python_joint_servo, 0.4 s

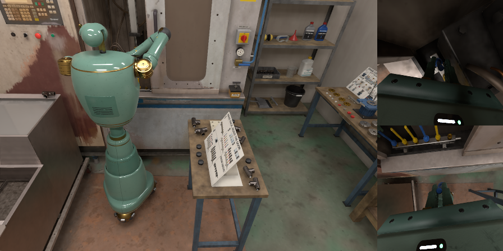R joints 125 26 -125 139 -131 71 -92, 348 -99 1178, 41 7 -91, 18 -98 0, 11. L joints 81 14 -106 53 -138 84 -105, 614 205 1021, 27 32 -91, 77 -64 0, 21. Torso joints 496. Base. Camera -1361 -488 1991, 80 -3 -61, -1 -100 3
right.servo_j([2.178, 0.448, -2.179, 2.433, -2.293, 1.243, -1.607])
right.gripper.move(0.011)
left.servo_j([1.410, 0.245, -1.847, 0.930, -2.411, 1.471, -1.830])
left.gripper.move(0.021)
torso.move(0.496)
base.move(0.000, 0.000, 0.000)

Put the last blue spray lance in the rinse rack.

right.gripper.move(0.000)
left.servo_j([1.469, 0.269, -1.856, 0.994, -2.399, 1.522, -1.838])
